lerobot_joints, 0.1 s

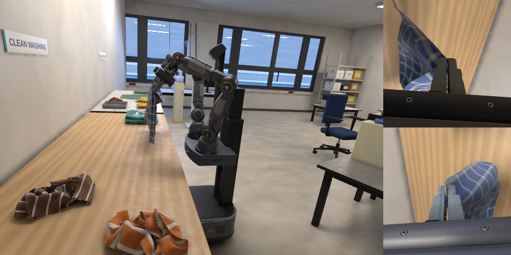R joints 6 -3 41 82 -39 84 -63, 424 -196 1173, 56 -12 -82, -83 -4 -56, 3. L joints -35 -6 -7 83 -26 77 -68, 423 199 1169, 56 -12 -82, 83 3 56, 2. Torso joints 378. Base. Camera 478 1474 1318, -21 -94 -28, -98 20 7
{"right_j1.pos": 6.3, "right_j2.pos": -2.7, "right_j3.pos": 40.7, "right_j4.pos": 82.4, "right_j5.pos": -38.7, "right_j6.pos": 83.5, "right_j7.pos": -62.7, "right_grip.pos": 2, "left_j1.pos": -34.9, "left_j2.pos": -6.4, "left_j3.pos": -6.6, "left_j4.pos": 83.4, "left_j5.pos": -25.6, "left_j6.pos": 77.0, "left_j7.pos": -68.3, "left_grip.pos": 2, "t1.pos": 377.7, "forward.pos": 0.0, "left.pos": 0.0, "turn_left.pos": 0.0}

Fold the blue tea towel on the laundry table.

{"right_j1.pos": 6.3, "right_j2.pos": -2.7, "right_j3.pos": 40.7, "right_j4.pos": 82.4, "right_j5.pos": -38.7, "right_j6.pos": 83.5, "right_j7.pos": -62.7, "right_grip.pos": 1, "left_j1.pos": -34.9, "left_j2.pos": -6.4, "left_j3.pos": -6.6, "left_j4.pos": 83.4, "left_j5.pos": -25.6, "left_j6.pos": 77.0, "left_j7.pos": -68.3, "left_grip.pos": 0, "t1.pos": 377.7, "forward.pos": -0.1, "left.pos": -0.1, "turn_left.pos": 0.0}
